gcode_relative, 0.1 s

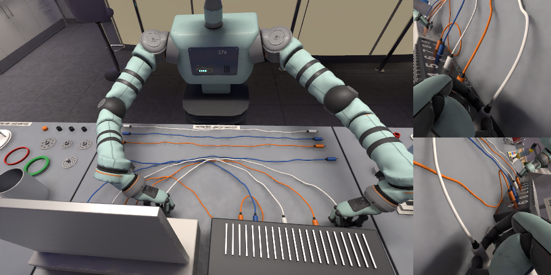R 647 -128 36, 34 1 -94, -3 100 0, 3, tips 15 27 90, 15 49 92, 5 37 53. L 651 385 36, 34 15 -93, -1 99 15, 2, tips 14 -28 90, 15 -48 92, 5 -38 53. Base. Camera 857 60 634, -65 -10 -75, -8 99 -6

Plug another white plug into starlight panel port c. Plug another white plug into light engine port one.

T1 G91 G1 X0.0 Y0.0 Z0.0 A0.0 B0.0 C0.0 S0.0
T2 G91 G1 X0.8 Y-0.4 Z1.4 A0.0 B0.0 C0.0 S0.0
